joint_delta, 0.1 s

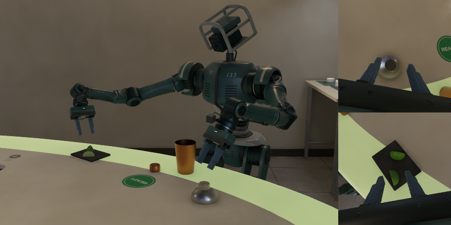R joints 64 44 -26 46 -103 96 -73, 595 -430 1018, 26 50 -83, 89 -46 1, 46. L joints 72 34 -49 59 -114 74 -10, 695 282 1048, 50 -24 -83, -43 -90 0, 58. Torso joints 435. Base. Camera 1757 948 1516, -77 -59 -23, -61 80 -2

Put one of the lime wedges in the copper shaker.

R489498500502501489499500 L500500500499500500500500
